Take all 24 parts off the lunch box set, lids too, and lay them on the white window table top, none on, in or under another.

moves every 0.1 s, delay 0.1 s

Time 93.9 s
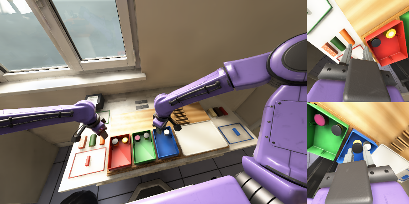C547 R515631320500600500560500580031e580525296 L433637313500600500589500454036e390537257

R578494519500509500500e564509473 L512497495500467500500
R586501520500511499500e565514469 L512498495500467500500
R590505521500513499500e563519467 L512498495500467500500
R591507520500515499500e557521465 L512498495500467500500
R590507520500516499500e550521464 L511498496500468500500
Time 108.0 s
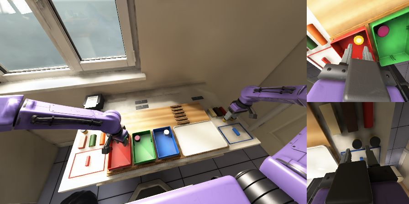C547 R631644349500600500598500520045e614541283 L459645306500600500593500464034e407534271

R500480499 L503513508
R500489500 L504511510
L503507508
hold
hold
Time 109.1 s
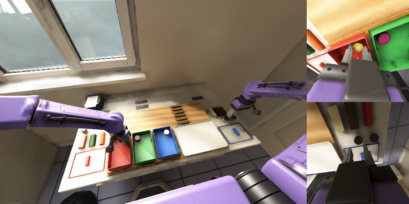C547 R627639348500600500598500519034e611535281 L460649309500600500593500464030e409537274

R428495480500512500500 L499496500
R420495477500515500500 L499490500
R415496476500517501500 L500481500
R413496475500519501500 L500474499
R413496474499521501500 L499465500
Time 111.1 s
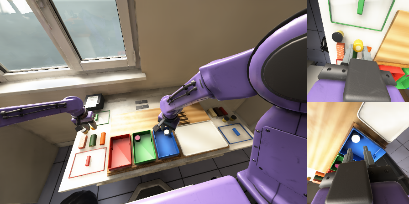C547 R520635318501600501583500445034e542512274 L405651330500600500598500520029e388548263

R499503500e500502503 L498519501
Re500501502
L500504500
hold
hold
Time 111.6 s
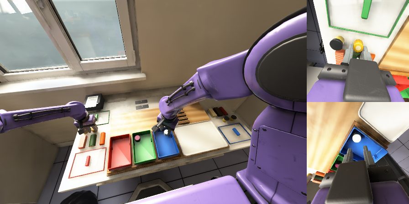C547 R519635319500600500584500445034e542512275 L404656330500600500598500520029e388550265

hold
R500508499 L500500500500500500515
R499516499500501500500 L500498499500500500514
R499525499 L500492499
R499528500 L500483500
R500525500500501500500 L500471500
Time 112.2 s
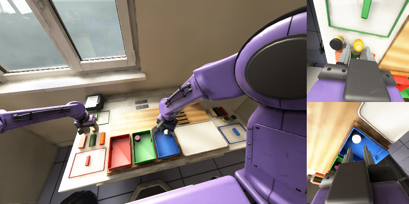C547 R519641318500600500583500444034e539515279 L404654330500600500598500520043e388549264

R501521500 L501461500
R502516502 L500459499
R504513504 L500463499
R505511507 L500475499
R506510508 L500486500
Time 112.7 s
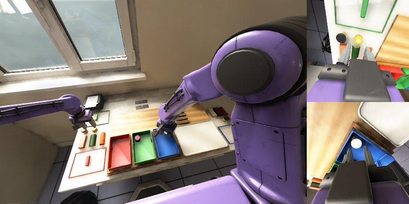C547 R519647319500600500583500444034e537519284 L404641330500600501598500520043e388542260

hold
R503504504
hold
hold
hold
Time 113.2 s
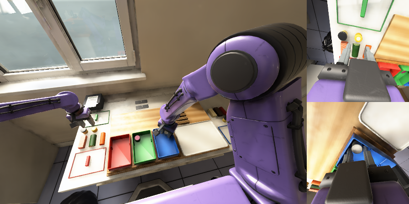C547 R521650321500600500583500444034e537520286 L404639330500600500598500520043e388542259

R500500500500500500490 L510499497500498500491e501499500
L521499495500496500500e504495501
L533497492500494500500
R500499500 L540497490500492500500
R500495500 L544496489500490500500
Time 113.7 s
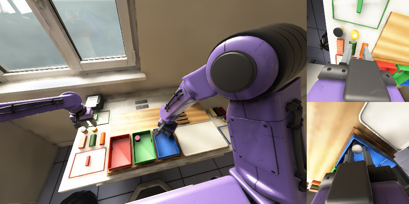C547 R521650321500600500583500444029e538520286 L412638328500600500597500525034e391539260

R500490500 L545497489500488500500
R500482500 L545497489500487500500e522484508
R500475500 L545497488500486500500e523484509
R501466500 L546497488500485499500e524485509
R505460501 L546497488500484499500e527484509
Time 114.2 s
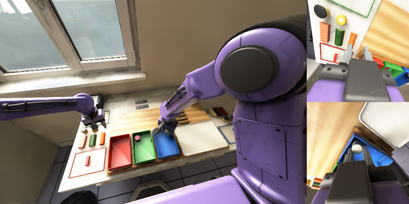C547 R521641321500600500583500444029e540516282 L431637324500600500590500543034e399533263

R518464504499498500500 L546497489500484499500e529484509
R533471508499496500500 L545496489500484500500e531485508
R552483514499492500500 L545496489500484500500
R568493518500488500500 L546497489500483500500
R579501520500484500500 L546497489499483500500
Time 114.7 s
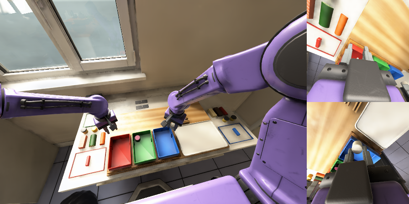C547 R536632325499600500587501451029e552511277 L448636320500600501579500561034e411527266

R584505521500480499500 L546497488499484500500
R586507521500477499500 L546497489500485499500e534490505
R587508521500475499500 L545497489500485499500e533491504
R587509521500475499500 L545497489500486499500e532493503
R587509522501474499500 L545497488500487500500e534493503
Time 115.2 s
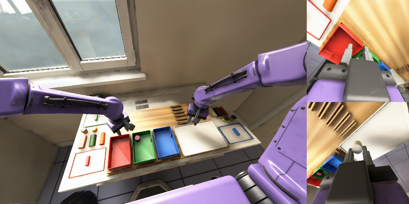C547 R565634333499600500597501476029e574514281 L463635316500600500566500575034e425523268

R588510522501474498500 L545497488500489500500
R588510522501475499500 L545497489500490500500
R587513521500477499500 L541497490500492500500
R586516521500479499500e554535501 L536498491500494499500
R580523519500482498500e548539505 L526500493
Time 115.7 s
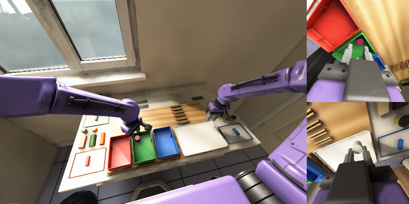C547 R597639341498600500600502507029e596524283 L479634312499600500556500583034e438521269

R570530517500486498500 L514503496
R552536512501491498500 L506504499
R533539508 L501505500
R517535504501498499500
R508528502
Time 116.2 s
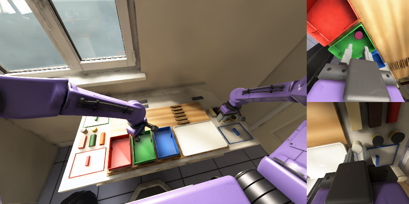C547 R616652346500600500598500520029e608537286 L483635311500600500555500583034e440521269

R503518501
hold
hold
hold
hold
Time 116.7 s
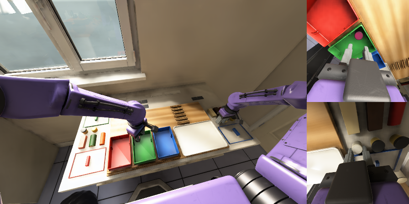C547 R617656346500600500598500520029e609540289 L483635311500600500555500583034e440521269

R500500500500500500515 L499508500
R500499500500500500514 L499516500500501500500
R500492500 L499524500
R500483500 L499527500500502500500
R500470500 L499525500
R500460499 L499521500e506511511
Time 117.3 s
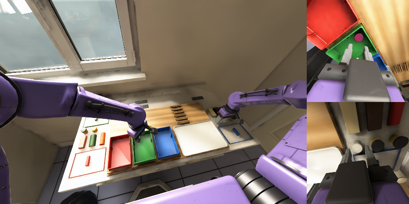C547 R617653346500600500598500520043e608538287 L483642311500600500556500583034e443525273

R500458500 L497516501e502510509
R500463499 L495513502
R500475500 L492511504
L492510505
L494507505
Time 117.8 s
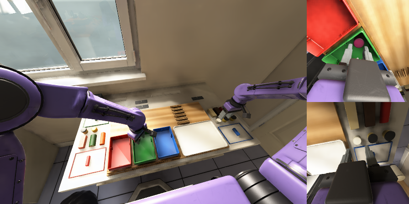C547 R617640346500600500598500520043e607532282 L481649312500600500557500582034e443528276

R500498500 L496504503
hold
hold
hold
hold
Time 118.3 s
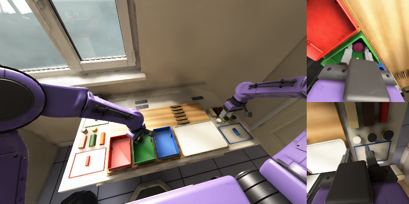C547 R617639346500600500598500520043e606531282 L480650313500600500557500582034e443528277

R489499496500500500481 L500500500500500500490
R477499491
R462497484e486483494
R450497479e481479493
R443496476e477477493 L499495500
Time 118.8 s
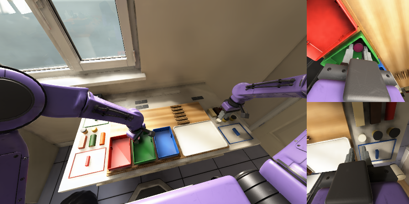C547 R608639342500600500598500520024e603527280 L480650313500600500557500582029e443528277

R439496475e473477494 L500490500
R438496475 L500483500
R437496475 L500476500
R438496474 L499467500
R438496474 L497461501
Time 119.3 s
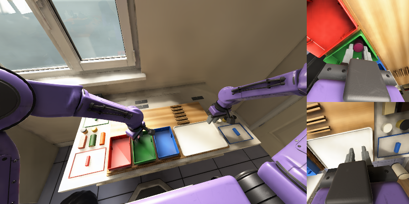C547 R585637333501600500598499520024e591518279 L480643313500600500557500582029e441525273

R438496474 L486462504500502501500e476485483
R438496474 L473467509500504500500e468490486
R438496474 L454477515499510500500e455498490
R437496475 L438485521499517500500e446505492
R437496475 L426493524500524500500e439513494
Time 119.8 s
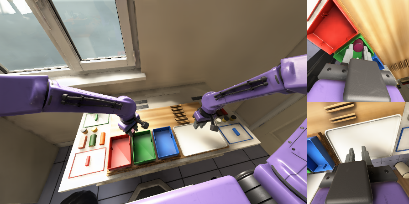C547 R562636324501600500598499520024e577512277 L469631317501600500563500578029e428522268

R437496475 L420497526500529501500e437519494
R437496474 L417501527500532501500e437524493
R439496475 L417505527500534501500e441530493
R446497478 L419513527500534501500e447534495
R456498482 L422523525500532501500e454538498
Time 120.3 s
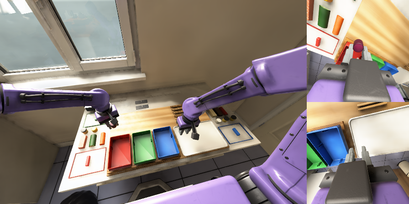C547 R539634314501600500598499520024e563509275 L439632327501600500589499546029e404531266

R470500488 L433537521500527501500
R484502494 L447548517501521501500
R493504498 L466552511501513501500
R498504500500499501500 L482550506
L493541503e498523513
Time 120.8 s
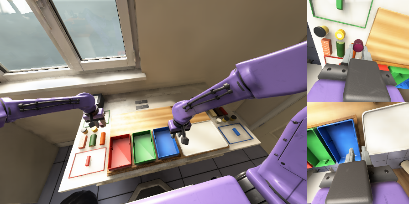C547 R532635311500600500598500520024e559509275 L420648333500600499598500521029e395544269

L498531501e500518511
L500519501
R500500500
hold
hold
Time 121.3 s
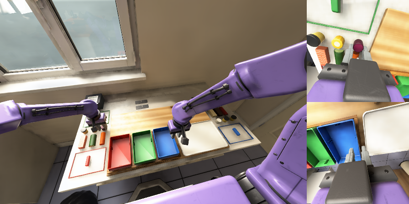C547 R532635311500600500598500521024e559509275 L419656333500600500598500520029e395549272

hold
hold
R500507500 L500500500500500500515
R500515500 L500498500500500500514
R501524500500501500500 L500492500
R501528500 L500483500
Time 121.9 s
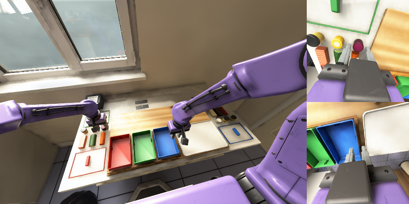C547 R532637312500600500598500521024e557511278 L419655333500600500598500520043e395549272

R501526500 L500471500
R500523499 L500461500
R500518499 L500459499
R500515499 L500463499e497485486
R500510500 L500475499
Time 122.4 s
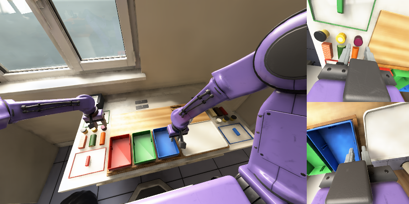C547 R532647311500600500598500520024e551515285 L419642333500600501598500520043e395542267

R500506500 L500486500
hold
L500498500
hold
hold
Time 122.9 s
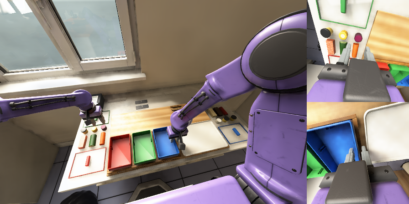C547 R532649311500600500598500520024e550516286 L419639333500600500598500520043e394541265

R500500500500500500476 L506499491500500500481
L512498481
L518496470
R500498500 L522495464e498484483
R500491500 L524494461e499484482
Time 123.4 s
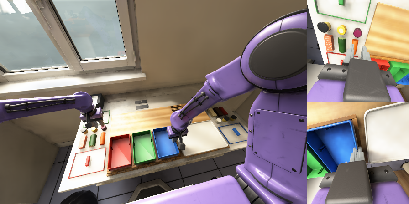C547 R532649311500600500598500520002e550516286 L423638326500600501598500520024e394538262

R500481500 L525494460e499484482
R500469501 L525494460e501484483
R502461504 L526494460e503484484
R507462516499503500500 L526495459e504484485
R512469532499509500500 L525495459e505485485
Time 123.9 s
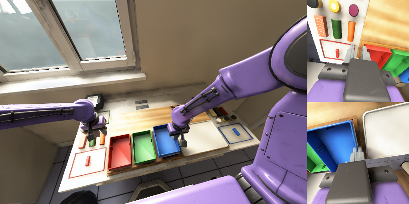C547 R532638313500600500598500520002e557511278 L433636312500600501598500520024e394531256

R519481553499519500500 L525495459e505485485
R524491569500530500500 L524495461
R528498579500541500500e501519534 L523495464
R530502583501548500500e496524539 L520496468
R531504583501552500500e493528540 L514499477
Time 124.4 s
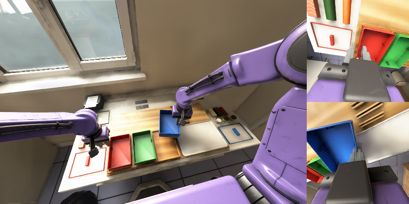C547 R540634337500600499598500481002e560515286 L442634297500600501598500520024e397526250

R530505582501554499500e489531541 L508502487
R529506581501555499500 L503504494
R529506581501555499500 L501505498
R529509583502554500500
R529512584502551500500
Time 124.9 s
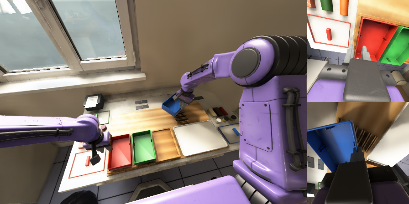C547 R552636367500600499562499422002e557529302 L444635294500600500598500520024e398525250

R528520580502545500500
R525527572501536500500
R519535554501524500500
R513539535
R506537518
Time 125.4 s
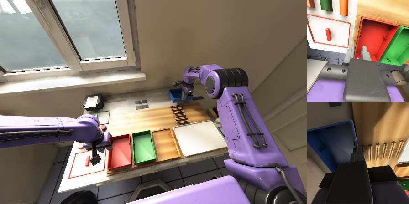C547 R561646392500600498522499402002e558555317 L444635294500600500598500520024e398525250

R503531508
R500520503
hold
hold
hold
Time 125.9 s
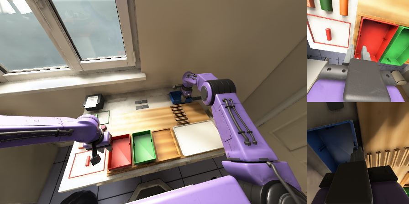C547 R561654394500600500520500402002e559563319 L444635294500600500598500520024e398525250

hold
R500500500500500500522 L500507500
R500499500 L500515500
R500493500 L500524500
R500485500 L500528500e505510520
R500473500 L500526500e504510519
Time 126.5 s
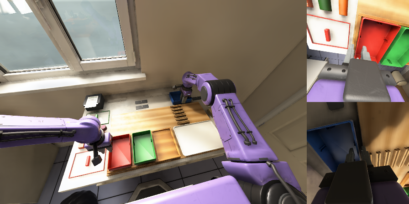C547 R561653394500600500520500402024e559562319 L444641294500600500598500520024e400526255

R500465500 L500522499e503510517
R500463499 L499518499e504507514
R500467499 L499515499e504505512
R500477499 L500511500e503504508
Le502502504
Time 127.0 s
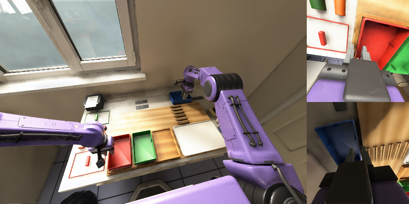C547 R561641395500600500520500402024e559554317 L444648294500600500598500520024e401529261

hold
R500498500 L500500500
hold
hold
R494500491500497500500 L500500500500500500476
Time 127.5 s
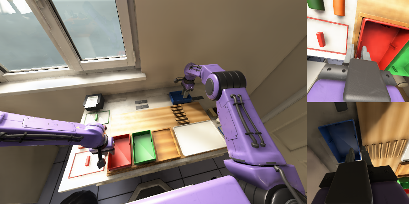C547 R561639394500600500520500402024e559553316 L444649294500600500598500521024e401529261

R487499481500494500500
R477498466500488500500
R470496455500483500500 L500498499
R464496446500478500500 L500491499
R462496442500473500500 L500482500
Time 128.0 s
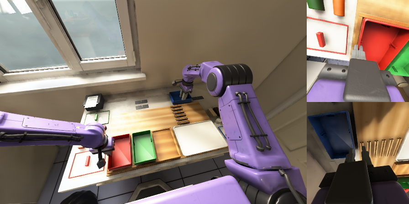C547 R555638385500600500532500405024e554541310 L444649294500600500598500521002e401529260

R460496440500470500500 L500470501
R460496439500467500500 L500462503
R460496439499465500500 L500463514500497500500e492493480
R460496439499463500500 L500469529499492500500
R460496440499462500500 L500480550499481500500
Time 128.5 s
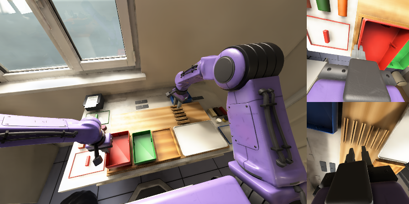C547 R540637363500600501567501425024e550526299 L444637296500600500598500522002e399526253

R459497440499461500500 L500490567500469500500
R459497440499461500500 L500497576500458500500e530507540
R459496440499462500500 L500501578501451499500e533511542
R459496439500463500500 L500503576501448499500e534514542
R459496439500465500500e496485475 L500505574502447500500e536517540
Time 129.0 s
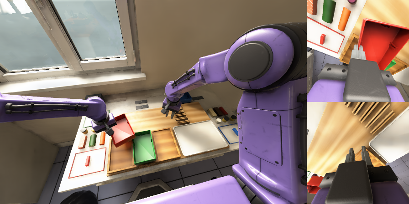C547 R524636340500600500594500466024e546518287 L443634320500600498578501562002e409528266

R459496439500466500500 L500505573502446500500e537521540
R460496440499469500500 L500507573502446501500e538527539
R460496441499472500500 L500510576502446500500e538537541
R461497443499476500500 L500514578501448500500e538549542
R466497451499483500500 L500521576502455500500e535560541
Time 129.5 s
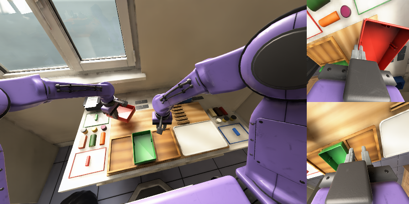C547 R509634317500600501600499507024e543513278 L443637348500600499520501598002e424539282

R473498461499489501500 L500528568502464500500
R482500475 L501534550502476500500
R490503487 L500538532
R496504495 L500535516
R498504498 L499529507
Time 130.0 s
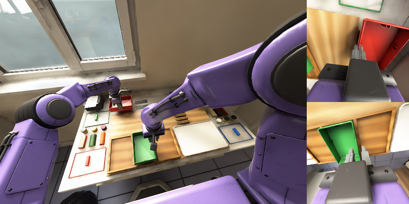C547 R501634305500600500598500520024e540512274 L444648369501600499481501598002e433562293

L499519502
hold
hold
hold
hold
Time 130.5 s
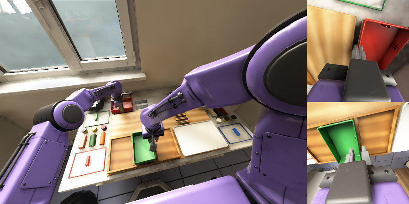C547 R501635305500600500598500520024e540512274 L443654370500600500480500598002e433565294

hold
R500508499 L500500500500500500522
R501515499 L500498500
R501524499 L501492500
R501528499 L501485500
R501526500 L500474500
